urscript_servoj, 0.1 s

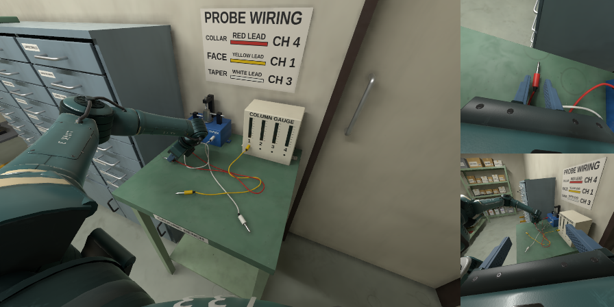R joints 40 31 3 108 -69 85 -40, 438 -159 1173, 12 98 -12, 98 -10 15, 110. L joints 89 55 -117 75 -118 86 128, 481 543 847, -11 65 -75, 99 17 0, 27. Torso joints 374. Base. Head 30 38. Camera 104 44 1314, 68 40 -62, 51 -86 0
servoj([0.6932, 0.5406, 0.0499, 1.8864, -1.2103, 1.4909, -0.7029]) # right
rq_move(0) # right
servoj([1.5568, 0.9589, -2.0467, 1.3025, -2.0612, 1.5026, 2.2290]) # left
rq_move(191) # left
set_torso([0.374])
set_base([0.000, 0.000, 0.0000])
set_head([0.5306, 0.6645])

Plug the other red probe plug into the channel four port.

servoj([1.5360, 0.9568, -2.0479, 1.2849, -2.0654, 1.4797, 2.2296]) # left
rq_move(203) # left
set_base([0.000, 0.000, 0.0001])
